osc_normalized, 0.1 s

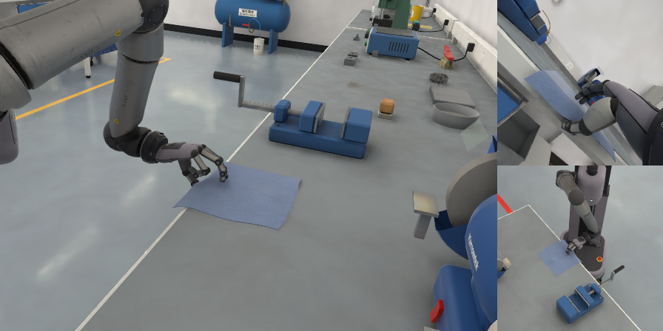R 446 -53 798, 47 -47 -75, 54 -53 66, 44, tips 13 11 104, 20 67 105, 5 67 105, -8 34 56. Camera 161 -702 1197, 44 78 -45, 89 -45 8

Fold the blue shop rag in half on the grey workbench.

[-0.004, 0.009, 0.025, 0.000, 0.000, 0.000, 0.12, 0.001, 0.017, 0.000, 0.000, -0.019, 0.000, 0.000, -0.019, 0.000, 0.000, 0.000, 0.000]
